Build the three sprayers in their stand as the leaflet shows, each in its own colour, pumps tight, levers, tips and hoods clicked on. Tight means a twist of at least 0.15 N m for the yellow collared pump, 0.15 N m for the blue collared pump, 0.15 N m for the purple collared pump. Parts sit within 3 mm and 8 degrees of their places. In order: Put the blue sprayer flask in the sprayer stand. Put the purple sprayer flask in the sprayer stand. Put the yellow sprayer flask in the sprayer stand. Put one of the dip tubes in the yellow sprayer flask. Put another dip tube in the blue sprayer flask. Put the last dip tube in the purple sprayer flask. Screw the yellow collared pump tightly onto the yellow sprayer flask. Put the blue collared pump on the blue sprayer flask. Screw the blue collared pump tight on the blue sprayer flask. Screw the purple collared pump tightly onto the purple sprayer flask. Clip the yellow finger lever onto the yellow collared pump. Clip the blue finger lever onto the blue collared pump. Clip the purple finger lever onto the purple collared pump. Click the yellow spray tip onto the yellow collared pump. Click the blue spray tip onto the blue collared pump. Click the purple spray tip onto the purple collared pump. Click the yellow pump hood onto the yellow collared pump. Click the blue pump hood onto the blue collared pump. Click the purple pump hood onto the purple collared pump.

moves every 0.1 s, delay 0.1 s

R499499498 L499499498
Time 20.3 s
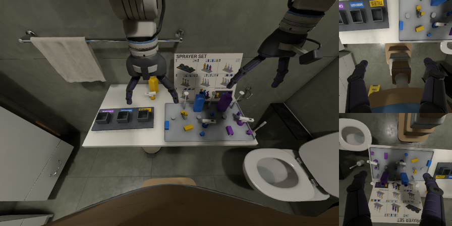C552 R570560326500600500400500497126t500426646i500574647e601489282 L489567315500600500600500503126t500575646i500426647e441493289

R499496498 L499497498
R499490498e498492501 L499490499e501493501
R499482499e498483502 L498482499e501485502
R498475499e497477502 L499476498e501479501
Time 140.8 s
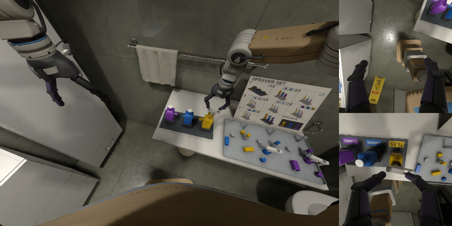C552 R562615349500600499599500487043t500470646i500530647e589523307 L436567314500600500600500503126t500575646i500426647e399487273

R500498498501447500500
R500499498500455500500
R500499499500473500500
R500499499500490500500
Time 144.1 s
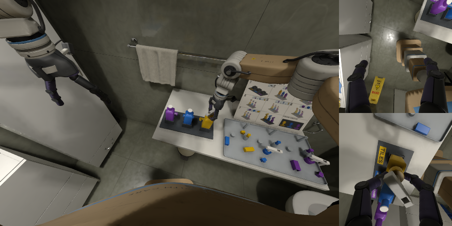C552 R562631349500600500489500401028t500478645i500523646e590540308 L436566314500600500600500503126t500575646i500426647e399486272

R500498498500557500500e496501501
R500500497499556500500e494498501
R500498498500556500500
R500498498500556500500e497501500
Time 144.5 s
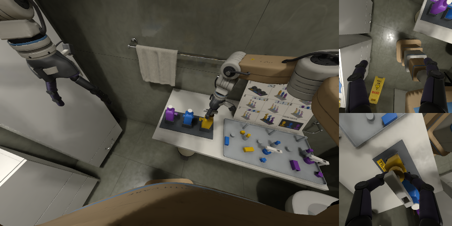C552 R562633349500600500419500441028t500479645i500523646e589541308 L436567314500600500600500503126t500575646i500426647e399487273

R500499498500557500500e495498501
R500498499500557500500
R500499498500553500500e496501501
R501499498500534501500
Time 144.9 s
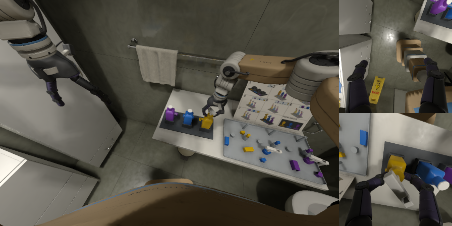C552 R562633349501600500402501520028t500479645i500523646e589541308 L436567314500600500600500503126t500575646i500426647e399487273

R500498499500512501500
hold
R500498498500500500500
hold
R500498498500502500500
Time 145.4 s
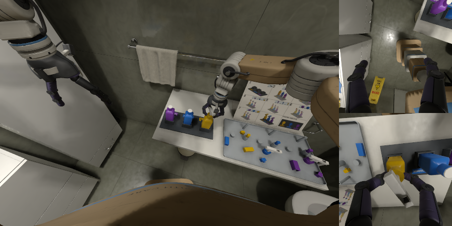C552 R562633349500600500408500539028t500479645i500523646e589541308 L436567314500600500600500503126t500575646i500426647e399487273

R500498498500511500500
R500499498500520500500
R501499498500525500500e497500501
R501498498500526500500
